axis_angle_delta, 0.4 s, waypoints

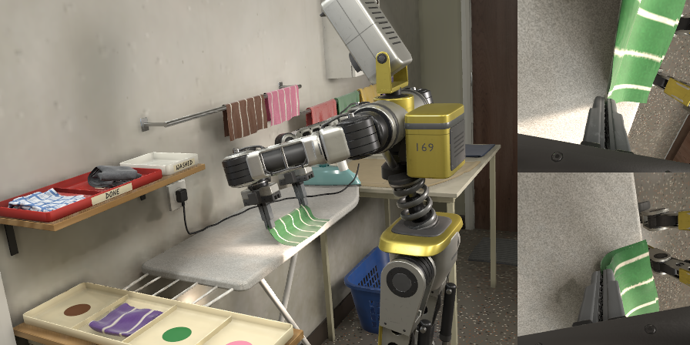R 427 -149 938, -22 0 -98, -98 0 22, 2. L 423 71 935, -22 0 -98, -98 0 22, 2. Base. Camera -519 1482 1513, 55 -80 -24, -84 -54 -10

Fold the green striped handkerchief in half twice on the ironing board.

right position: 2.8 0.0 -2.7; rotation: -0.05 1.00 0.00 2.5; gripper: 0.0
left position: 2.9 0.0 -2.9; rotation: -0.05 1.00 -0.01 2.5; gripper: 0.0
base: 0.0 0.0 0.0
